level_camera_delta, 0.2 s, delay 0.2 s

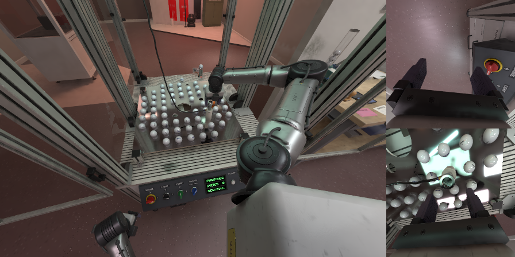R 114 486 618, -2 98 18, 99 0 11, 62. L -272 718 23, 0 100 0, 17 0 98, 94. Base. Head -80 50. Camera 1519, 0 77 64, 100 0 0

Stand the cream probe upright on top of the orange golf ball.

R498508506500500500496 L500500500 B500500500 E501500
